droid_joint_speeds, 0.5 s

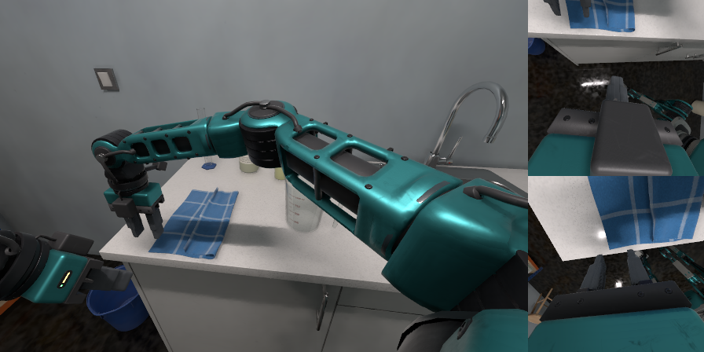R joints 95 10 -107 57 -77 80 89, 571 -65 72, 0 0 -100, -69 -72 0, 40. L joints 135 12 -147 114 -11 12 147, 420 -1 120, 15 -52 -84, -84 -51 17, 0. Torso joints 250. Camera 111 -56 438, 68 -53 -51, -62 -79 0

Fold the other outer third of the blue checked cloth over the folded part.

[-0.18, -0.09, -0.03, -0.27, -0.04, -0.10, -0.16, 0.58, 0.00, 0.00, 0.00, 0.00, 0.00, 0.00, 0.00, 1.00, 0.000]
